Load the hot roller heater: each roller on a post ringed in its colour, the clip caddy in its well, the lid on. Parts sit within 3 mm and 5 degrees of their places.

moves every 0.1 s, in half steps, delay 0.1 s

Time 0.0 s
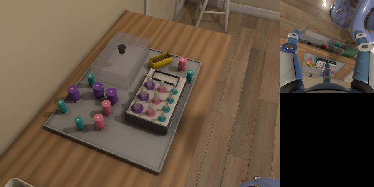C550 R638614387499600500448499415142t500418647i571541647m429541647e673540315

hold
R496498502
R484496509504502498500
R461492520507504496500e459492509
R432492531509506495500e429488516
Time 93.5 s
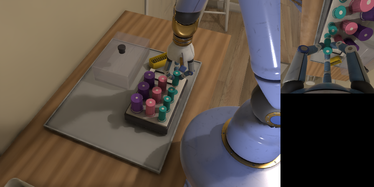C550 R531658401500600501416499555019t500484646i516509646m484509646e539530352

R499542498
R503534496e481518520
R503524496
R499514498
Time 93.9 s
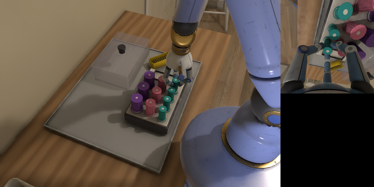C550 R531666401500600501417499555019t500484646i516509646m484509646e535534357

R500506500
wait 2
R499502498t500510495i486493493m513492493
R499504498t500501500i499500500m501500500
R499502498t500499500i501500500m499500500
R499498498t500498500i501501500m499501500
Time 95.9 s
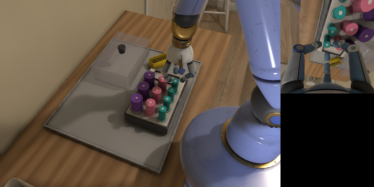C550 R531657402500600501418499557039t500472646i524514646m476514646e538531352

R488504582500524500500t500482500i516510500m484510500
R487514596500532500500t500482500i517510500m483510500
R487522601500534500500t500482500i517510500m483509500
R485526602501532502500t500482500i517509500m483509500
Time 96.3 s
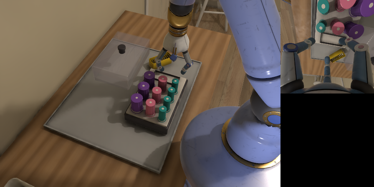C550 R529659420500600500430500572083t500450646i542525646m458525647e530540363

R486530604503532501500t500481500i516509500m484509500e465568565
R489538593503530501500i513507500m487508500e469570560
R490542577503526501500t500490500i508505500
R493542554503518501500
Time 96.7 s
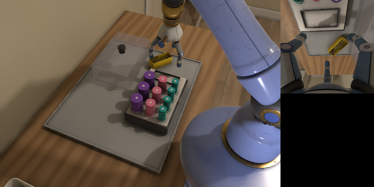C550 R526666440501600500448501586124t500429647i561535647m439535647e523555377

R494538531
R497522511503504501500t500501500
R499510503501502502500
R500502500501500502500t500501500
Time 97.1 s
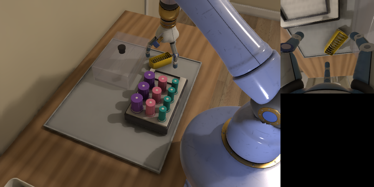C550 R525673446501600500454500589130t500427647i563536647m437536647e523561381

hold
hold
R497508499
R495520498
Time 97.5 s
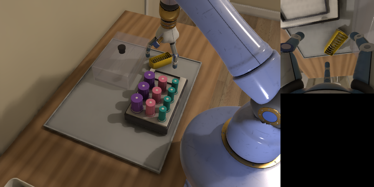C550 R525673446500600501454499589129t500427647i563536647m437536647e523561381

R497536499
R500546500
R500542500
R500532500
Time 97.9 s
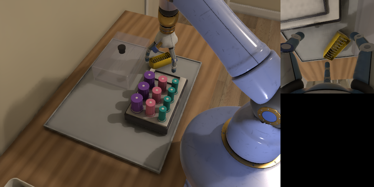C550 R525681446500600501454500589129t500427647i563536647m437536647e522566384

R500518500
hold
hold
hold
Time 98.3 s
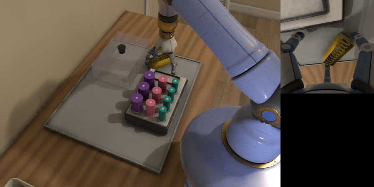C550 R525684446500600501454499589129t500427647i563536647m437536647e522567385

hold
Ri493496500m506496500
Ri483490503m517490503
Ri483490502m517490502
Ri488493503m513493503
Ri486495502m515495502
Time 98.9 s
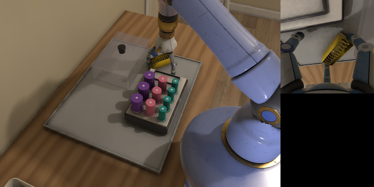C550 R525684446500600501454499589117t500427647i556529648m444529648e522567385

Ri486497502
Rm515497501
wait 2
R500488500
R500474500
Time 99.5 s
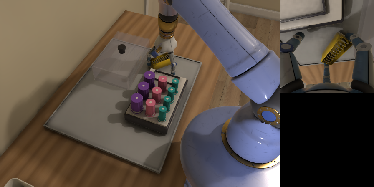C550 R525683446500600501454499589116t500427647i556529649m445529649e522566385

R499460498
R499456498
R499470498
R500488500
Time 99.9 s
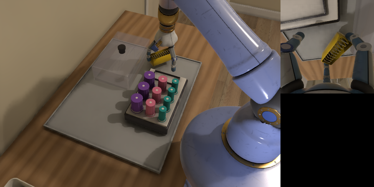C550 R524676446500600501454499589116t500427647i556529649m445529649e523562382

hold
hold
R501488497500494500500e498494492
R502478495501484502500e503484489
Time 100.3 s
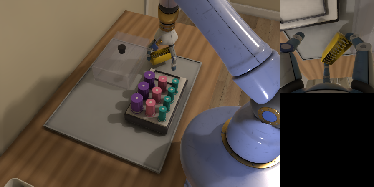C550 R524674446500600501452499588116t500427647i556529649m445529649e522561381

R501474490502468504500
R504476486502452504500
R504480482503442505500
R503482480501438506500
